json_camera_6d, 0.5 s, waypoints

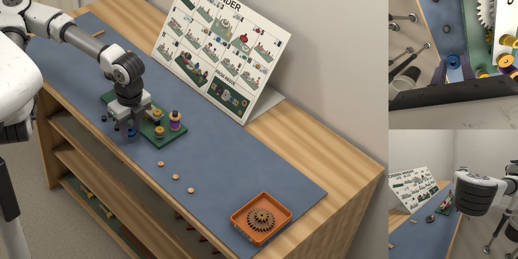R -175 4 1623, -5 69 72, 73 -46 50, 31. Base. Camera 1235, 5 -69 -72
{"arm": {"position": [-0.175, 0.004, 1.623], "rotation": [-0.678, -0.555, 0.481, 0.733, -0.464, 0.498], "gripper": 0.031}, "base": [0.000, 0.000, 0.000]}

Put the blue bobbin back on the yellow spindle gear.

{"arm": {"position": [-0.162, -0.053, 1.587], "rotation": [-0.677, -0.557, 0.481, 0.734, -0.464, 0.496], "gripper": 0.028}, "base": [0.000, 0.000, 0.000]}
